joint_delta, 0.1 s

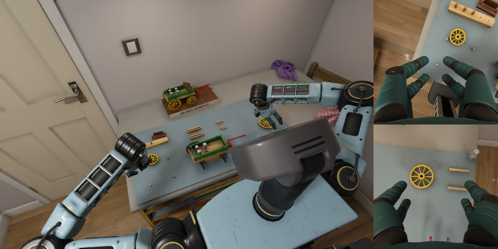R joints 125 55 -129 111 -97 96 43, 456 -359 934, 4 -50 -87, -99 -11 1, 97, tips 19 -57 131, 19 57 131, -19 57 131, -19 -57 131. L joints 129 81 -113 135 -94 91 -17, 402 299 985, 32 12 -94, 34 -94 0, 23, tips 19 20 131, 19 -20 131, -19 -20 131, -19 20 131. Torso joints 625. Base. Camera -38 188 1629, 66 -16 -74, -33 -94 -8

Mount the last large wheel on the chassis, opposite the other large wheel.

R413392433454321523563501t500500500i500500500m500501500r500500500 L499501500500500499500501t500500501i500500500m500500500r500500500 B500500500
